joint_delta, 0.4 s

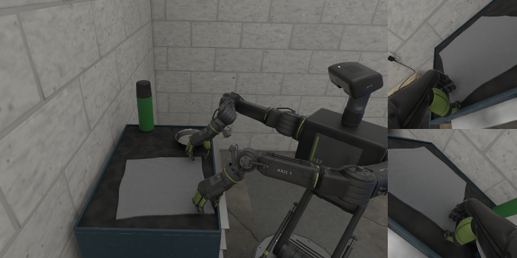R joints 111 91 -96 129 61 -91 72, 388 -435 23, 3 -3 -100, 79 -62 4, 30, tips 15 24 125, 21 70 125, 4 70 126, -12 70 122, -27 71 110. L joints 100 -15 -92 51 80 -58 34, 556 -222 21, 3 -2 -100, -79 61 -4, 30, tips 15 -25 124, 21 -69 125, 4 -69 125, -12 -70 122, -28 -72 109. Torso joints 350. Camera 1040 188 673, -61 -62 -49, -72 70 2

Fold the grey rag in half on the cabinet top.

R493502495502493507505500t500499500i500500500m500500500r500500500l500500500 L495501497503496504503500t500500500i500500500m500500500r500499500l500500500
